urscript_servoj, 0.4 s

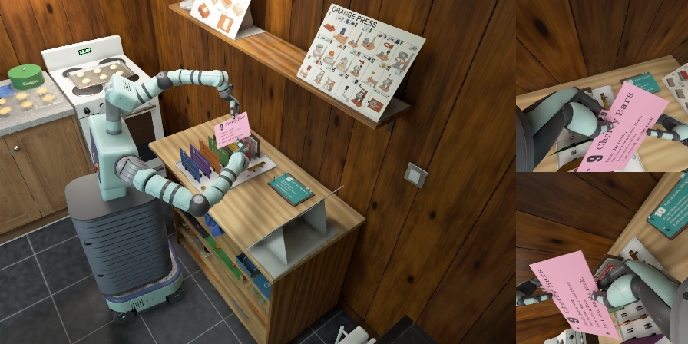R joints 59 66 -40 95 140 -40 89, 591 -144 284, -1 98 18, 74 13 -66, 0, tips 13 35 104, 18 43 105, 3 44 105. L joints 122 31 -90 50 145 -84 103, 619 -46 348, -28 -63 -73, -82 -24 52, 0, tips 13 -33 104, 18 -45 105, 3 -44 106. Torso joints 213. Base. Camera -42 -1529 1391, 36 67 -65, 89 -45 3
servoj([1.0211, 1.1606, -0.7049, 1.6521, 2.4495, -0.6934, 1.5499]) # right
rq_move(255) # right
set_thumb([0.013, 0.035, 0.104]) # right
set_index([0.018, 0.043, 0.105]) # right
set_middle([0.003, 0.044, 0.105]) # right
servoj([2.1319, 0.5479, -1.5633, 0.8722, 2.5350, -1.4727, 1.7897]) # left
rq_move(255) # left
set_thumb([0.013, -0.033, 0.104]) # left
set_index([0.018, -0.045, 0.105]) # left
set_middle([0.003, -0.044, 0.106]) # left
set_torso([0.213])
set_base([0.000, 0.000, 0.0000])

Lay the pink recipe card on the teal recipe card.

set_thumb([0.017, 0.061, 0.089]) # right
set_index([0.016, 0.027, 0.096]) # right
set_middle([0.004, 0.034, 0.100]) # right
rq_move(223) # left
set_thumb([0.013, -0.027, 0.104]) # left
set_index([0.018, -0.051, 0.105]) # left
set_middle([0.003, -0.051, 0.106]) # left
set_base([0.000, 0.000, -0.0003])
